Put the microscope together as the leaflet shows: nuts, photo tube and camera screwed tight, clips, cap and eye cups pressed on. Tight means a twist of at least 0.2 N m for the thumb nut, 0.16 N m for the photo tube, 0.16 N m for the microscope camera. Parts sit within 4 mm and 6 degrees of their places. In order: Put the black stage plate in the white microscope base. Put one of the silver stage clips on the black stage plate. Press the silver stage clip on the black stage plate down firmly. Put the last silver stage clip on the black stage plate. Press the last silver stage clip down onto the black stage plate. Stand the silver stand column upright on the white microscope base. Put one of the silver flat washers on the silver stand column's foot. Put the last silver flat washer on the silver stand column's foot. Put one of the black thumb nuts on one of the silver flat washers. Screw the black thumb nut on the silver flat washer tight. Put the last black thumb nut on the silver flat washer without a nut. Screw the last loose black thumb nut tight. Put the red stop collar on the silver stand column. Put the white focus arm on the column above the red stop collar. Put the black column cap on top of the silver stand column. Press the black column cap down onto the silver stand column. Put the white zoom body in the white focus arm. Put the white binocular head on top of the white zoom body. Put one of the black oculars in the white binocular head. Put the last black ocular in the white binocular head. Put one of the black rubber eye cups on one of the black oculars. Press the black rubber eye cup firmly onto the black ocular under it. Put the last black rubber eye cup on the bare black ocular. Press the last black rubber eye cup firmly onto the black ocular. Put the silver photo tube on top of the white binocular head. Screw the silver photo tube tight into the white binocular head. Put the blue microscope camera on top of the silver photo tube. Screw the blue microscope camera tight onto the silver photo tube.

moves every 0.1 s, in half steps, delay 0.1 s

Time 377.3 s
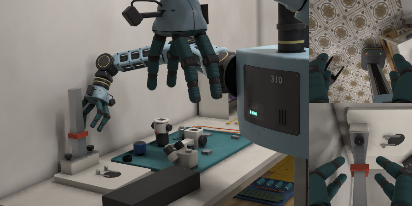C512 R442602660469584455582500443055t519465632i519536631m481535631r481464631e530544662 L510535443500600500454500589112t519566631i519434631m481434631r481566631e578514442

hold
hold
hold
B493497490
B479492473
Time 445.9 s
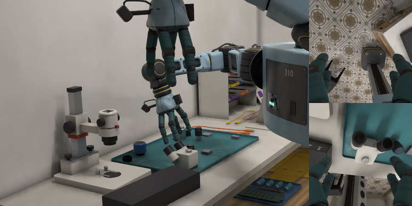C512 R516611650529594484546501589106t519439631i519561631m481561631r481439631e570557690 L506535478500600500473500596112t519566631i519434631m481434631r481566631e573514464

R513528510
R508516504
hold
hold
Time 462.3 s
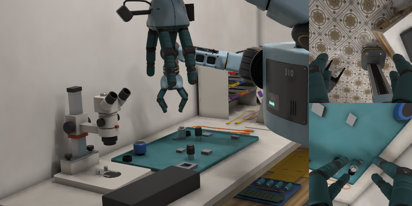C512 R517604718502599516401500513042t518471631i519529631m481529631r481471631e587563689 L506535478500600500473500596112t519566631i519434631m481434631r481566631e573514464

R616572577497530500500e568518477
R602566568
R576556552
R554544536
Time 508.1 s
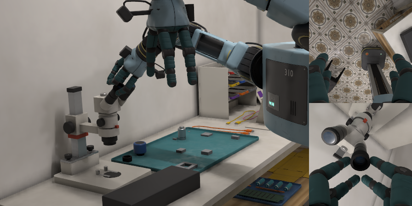C512 R470560611434564540492547412034t519475630i519525631m481510626r481490627e525532663 L506535478500600500473500596112t519566631i519434631m481434631r481566631e573514464

Rt500497500i500504500m500515503r500484503
Rm500510502r500490502
Rt500501501m500506502r500494502
Rm500504501
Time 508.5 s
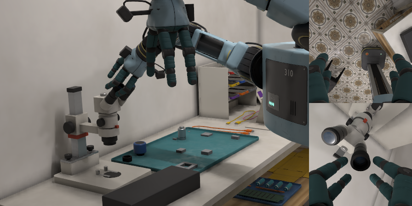C512 R470560611434564540492547412044t519470630i519530631m481526630r481473630e525532663 L506535478500600500473500596112t519566631i519434631m481434631r481566631e573514464

R503498500
R504496499r500499500
R514486492r500499500e501484492
R530468479e505460481
R534462476e508454481
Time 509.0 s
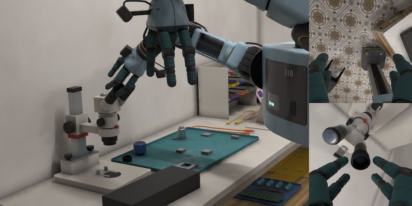C512 R471559610434564540492547412043t519471631i519530631m481529631r481471631e525531663 L506535478500600500473500596112t519566631i519434631m481434631r481566631e573514464

R528470483e506466485
hold
R504496499
hold
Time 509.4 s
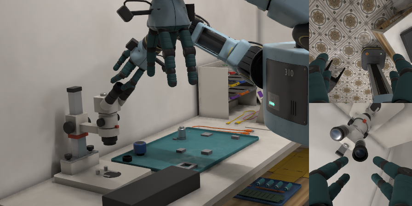C512 R475555607434564540492547412043t519471631i519530631m481529631r481471631e526525661 L506535478500600500473500596112t519566631i519434631m481434631r481566631e573514464

hold
R509478505t500498500i500501500m500502500r500498500e511486501
R511456517500502500500e523474507
R500438548499510498500e539470520
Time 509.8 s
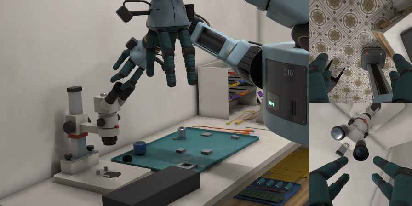C512 R475553608434564540492547412044t519470631i519530631m481530631r481470631e527525661 L506535478500600500473500596112t519566631i519434631m481434631r481566631e573514464

R480438584496520495500e539484530
R462458616491538492500e529504533
R451486635486554488500e514518527
R449522642480570485500e498526517
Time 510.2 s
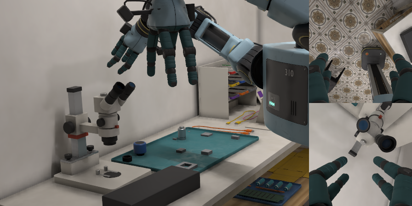C512 R471544622442568546482544412046t519469631i519531631m481531631r481469631e533522665 L506535478500600500473500596112t519566631i519434631m481434631r481566631e573514464

R449548642478582484500e489528509
R452570637475592487500e482528499
R456584631471598492500
R461594625469602496500
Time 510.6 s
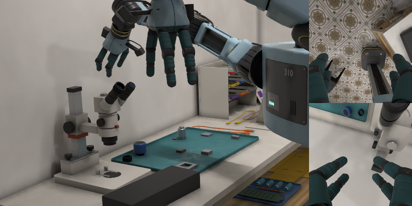C512 R463553645473579555446535423046t519469631i519531631m481531631r481469631e532526667 L506535478500600500473500596112t519566631i519434631m481434631r481566631e573514464

R466600618467604500500
R479606613468604505500
R493614605469604512500
R515622593471604518500
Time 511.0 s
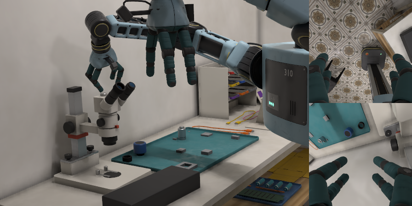C512 R458570665505589545411524461046t519469631i519531631m481531631r481469631e528532666 L506535478500600500473500596112t519566631i519434631m481434631r481566631e573514464

R533630581473604521500
R549636563476600524500
R558642548480594523500
R558644531483586524500
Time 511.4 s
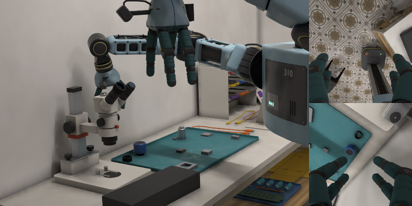C512 R463592677514596524402511516046t519469631i519531631m481531631r481469631e530542672 L506535479500600500473500596112t519566631i519434631m481434631r481566631e573514464

R549646520487576523500
R538638513490560520500
R527626509494542515500
R517600505497524510500
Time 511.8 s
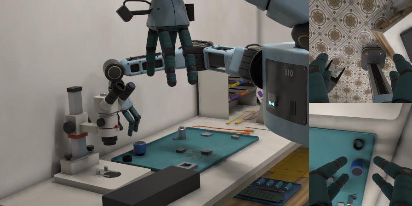C512 R470616681510599513416502554046t519469631i519531631m481531631r481469631e540551681 L506535479500600500473500596112t519566631i519434631m481434631r481566631e573514464

R510574500
R504542499
hold
R502504499498500501500
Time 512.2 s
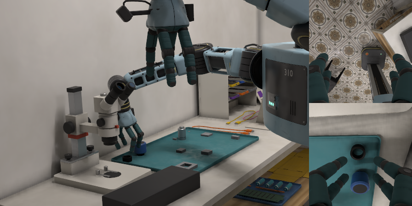C512 R472628682509599511420500560046t519469631i519531631m481531631r481469631e541554681 L506535478500600500473500596112t519566631i519434631m481434631r481566631e573514464

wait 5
R503496498
hold
hold
R503498498
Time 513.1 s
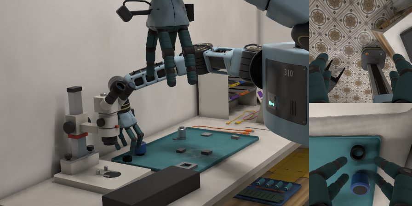C512 R472628681508599511420500560046t519469631i519531631m481531631r481469631e541554681 L506535478500600500473500596112t519566631i519434631m481434631r481566631e573514464

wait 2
R508518497
R512536496
R513544497
R509538498
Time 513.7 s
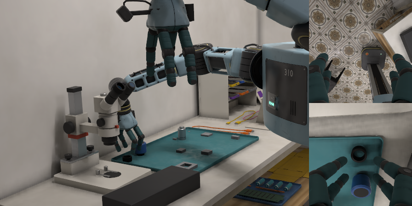C512 R472631681509599511420500560046t519469631i519531631m481531631r481469631e541554681 L506535478500600500473500596112t519566631i519434631m481434631r481566631e573514464

hold
R503510498
hold
hold
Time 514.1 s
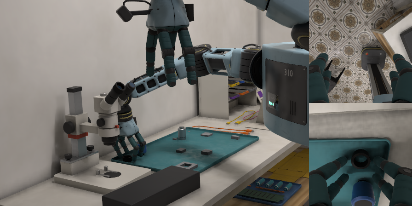C512 R473636681509599511420500560046t519469631i519531631m481531631r481469631e541555681 L506535479500600500473500596112t519566631i519434631m481434631r481566631e573514464

hold
Rt500506500i500495500m500494500r500506500
Rt500512500i500489500m500488500r500512500
Rt500512500i500489500m500488500r500512500
Rt500503499i500496499m500496499r500505499
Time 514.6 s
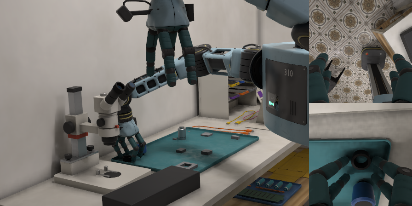C512 R473636681508599511420500560037t519474631i519527631m481526631r481474631e541555681 L506535478500600500473500596112t519566631i519434631m481434631r481566631e573514464

Rt500511496i500483495m500484495r500516494
Rt500521491i500468486m500472486r500529486
Rt500527487i500461479m500466480r500534479
Rt500525488m500477485r500523485
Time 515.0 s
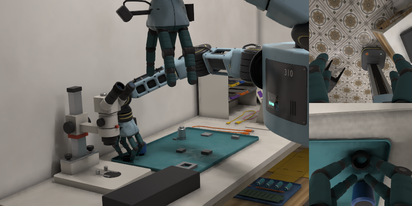C512 R473636681508599511420500560027t519479630i519522631m481509627r481491627e541555681 L506535478500600500473500596112t519566631i519434631m481434631r481566631e573514464

Rt500525489i500462480m500481489r500519489
Rt500524490i500464481m500482490r500517490
Rt500523491i500464482m500483491r500517491
Rt500522491i500465483m500484491r500516491
Rt500522492i500466484m500485492r500515492
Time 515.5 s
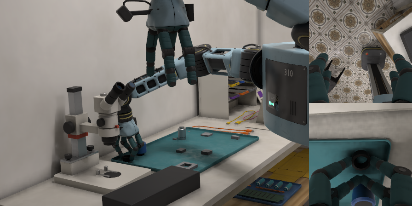C512 R473636681508599511420500560026t519480630i519522631m481505625r481495625e541555681 L506535478500600500473500596112t519566631i519434631m481434631r481566631e573514464

R503490500t500521492i500468485m500486492r500514492
R503476500t500520493i500469486m500487493r500513493
R503464498t500519493i500470487m500488494r500512494
R503458498m500489494r500511494
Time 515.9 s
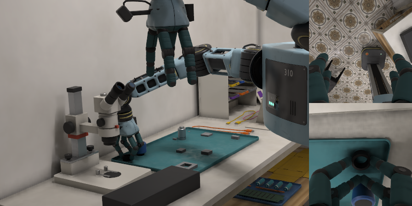C512 R473635681508599511420500560026t519480630i519522631m481506626r481495626e541555681 L506535478500600500473500596112t519566631i519434631m481434631r481566631e573514464

R503464498t500518493i500471487
Rt500518494i500472488m500490495r500510495
hold
hold
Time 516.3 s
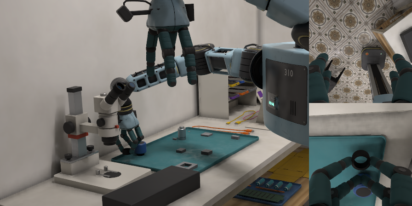C512 R474629681508599511420500560026t519480630i519522631m481506626r481495626e543554682 L506535478500600500473500596112t519566631i519434631m481434631r481566631e573514464

Rt500517494i500473489m500491495r500509495
hold
R502492499t500516494i500474490m500492496r500508496
R502474499502494499500i500475490
R499446498505486496500m500493496r500507496
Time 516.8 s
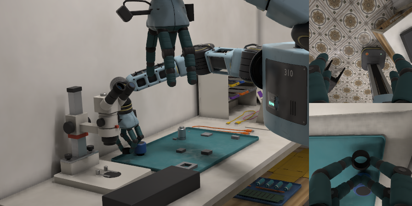C512 R473629681508599511420500560027t519480631i519522631m481506626r481494626e543554682 L506535479500600500473500596112t519566631i519434631m481434631r481566631e573514464

R492412496510464490500t500516495
R486384496518442484500
R481370492524420479500e470470481
R478366492531408478500e468466479
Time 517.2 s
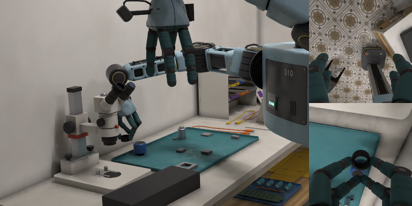C512 R472614681511598519409502541027t519480631i519522631m481506626r481494626e542553682 L506535479500600500473500596112t519566631i519434631m481434631r481566631e573514464

R476368486537402479500e476468483
R478374482540400483500e486474488
R482382471543400489500t500515495i500476491m500494497r500506497e500478497
R488388461543398497500
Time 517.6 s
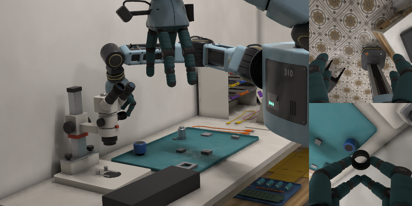C512 R467593679503591542401509487027t519480631i519522631m481506626r481494626e539548680 L506535478500600500473500596112t519566631i519434631m481434631r481566631e573514464

R495392448544398504500t500514495
R501394436543398509500
R508396420540400515500i500477491
R514398405538402519500
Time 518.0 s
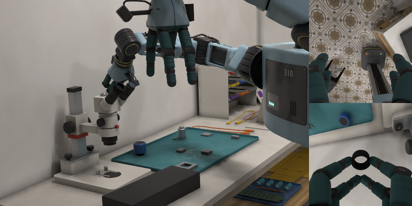C512 R465575671471578556424517437027t519480631i519522631m481506626r481494626e543547682 L506535478500600500473500596112t519566631i519434631m481434631r481566631e573514464

R519400388532412521500
R522402376523426520500
R523408367514452514500
R526416365508474507500e444426458
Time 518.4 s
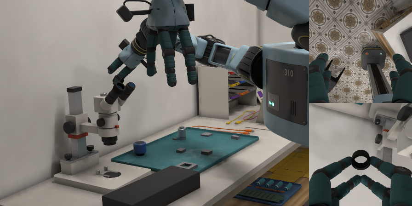C512 R467558652438564546459523412027t519480631i519522631m481506626r481494626e547549684 L506535479500600500473500596112t519566631i519434631m481434631r481566631e573514464

R535428363
R547444366
R563484389
R572524423
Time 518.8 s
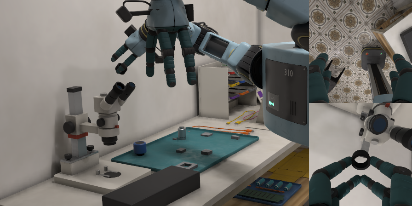C512 R473547630434562543464524410027t519480631i519522631m481506626r481494626e538536676 L506535478500600500473500596112t519566631i519434631m481434631r481566631e573514464

R562548459
R543550487
R523536497
hold
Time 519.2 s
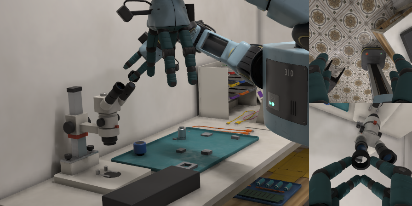C512 R482554623433561543465524410027t519480631i519522631m481506626r481494626e534534673 L506535478500600500473500596112t519566631i519434631m481434631r481566631e573514464

R504506499
hold
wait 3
R503500500
hold
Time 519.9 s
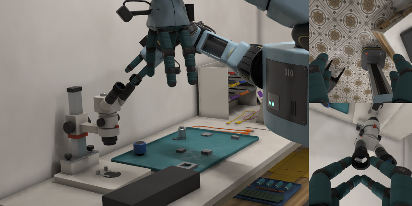C512 R482555623434562542465524410027t519480631i519522631m481506626r481494626e534535673 L506535478500600500473500596112t519566631i519434631m481434631r481566631e573514464

hold
R498506504498500501500
R495514507
hold
R498508504
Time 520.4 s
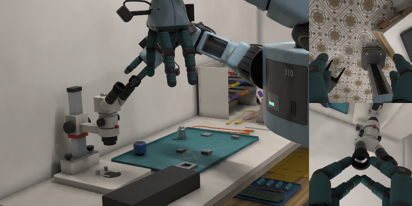C512 R482557623434562542465524409027t519480631i519522631m481506626r481494626e535535674 L506535478500600500473500596112t519566631i519434631m481434631r481566631e573514464

hold
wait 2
R502498499
R500500500501500502500
R497502502
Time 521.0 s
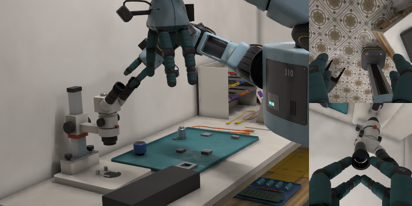C512 R481557624434562542465524409027t519480631i519522631m481506626r481494626e535536674 L506535478500600500473500596112t519566631i519434631m481434631r481566631e573514464

R495506504
R494508505
R494508505
R497504505i500476490
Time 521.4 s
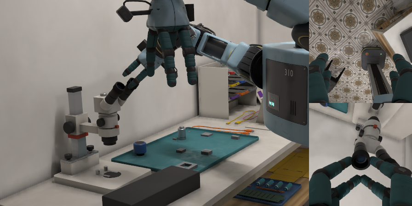C512 R480559624433561542465524410027t519480631i519522631m481506626r481494626e535537675 L506535478500600500473500596112t519566631i519434631m481434631r481566631e573514464

hold
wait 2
R503498500
R504496499
R506494498
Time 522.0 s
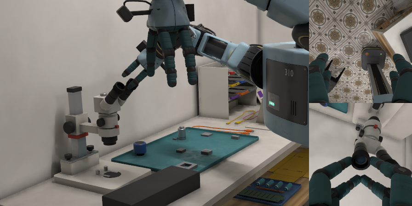C512 R480559625433561542465524410027t519480631i519522631m481506626r481494626e535537675 L506535478500600500473500596112t519566631i519434631m481434631r481566631e573514464

R508492497
hold
hold
R503498498
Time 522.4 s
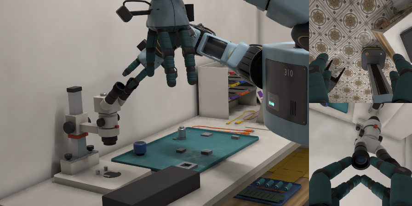C512 R480558624433561542465524410027t519480631i519522631m481506626r481494626e535537675 L506535478500600500473500596112t519566631i519434631m481434631r481566631e573514464

hold
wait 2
R503500500
R501502502
R500504503
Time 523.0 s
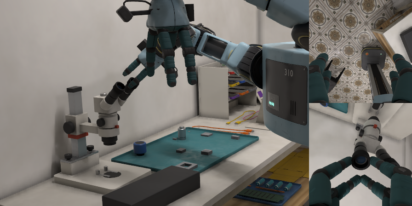C512 R480558624433561542465524410027t519480631i519522631m481506626r481494626e535537675 L506535478500600500473500596112t519566631i519434631m481434631r481566631e573514464

R497504502
hold
hold
hold
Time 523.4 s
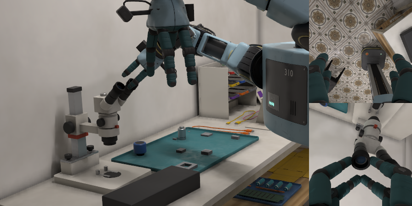C512 R480559624433561542465524410027t519480631i519522631m481506626r481494626e535537675 L506535478500600500473500596112t519566631i519434631m481434631r481566631e573514464

Rt500511497i500481493m500495498r500505498
Rt500504499i500493498m500498499r500502499
Rt500499500i500501500m500501500r500499500
R503500500t500497500i500503500m500503500r500497500
Rt500495500i500505500m500505500r500495500
Rt500491500i500510500m500516503r500484503
Rt500494500i500507500m500517504r500482504
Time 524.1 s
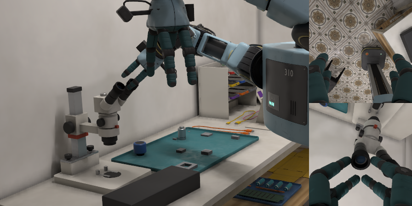C512 R480559625433561542465524410036t519475631i519526631m481510627r481490626e535537675 L506535478500600500473500596112t519566631i519434631m481434631r481566631e573514464

Rt500497500i500502500m500515504r500484504
Rm500510502r500490502
hold
hold
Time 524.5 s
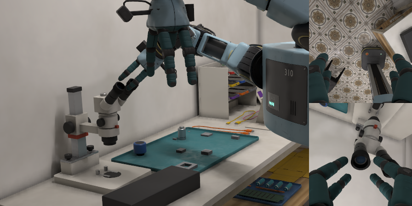C512 R480559625433561542465524410044t519470631i519531631m481527631r481473631e535537675 L506535478500600500473500596112t519566631i519434631m481434631r481566631e573514464

Rr500498500
hold
R504498499
R508494497e499488493
R520476487
R531462478
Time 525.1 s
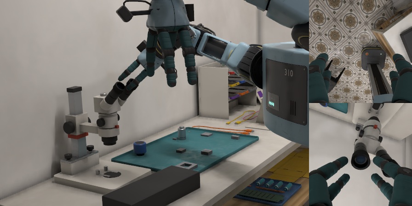C512 R480559624433561542464524410044t519470631i519530631m481529631r481471631e535537675 L506535478500600500473500596112t519566631i519434631m481434631r481566631e573514464

R529464482e498468484
R519478488
hold
hold
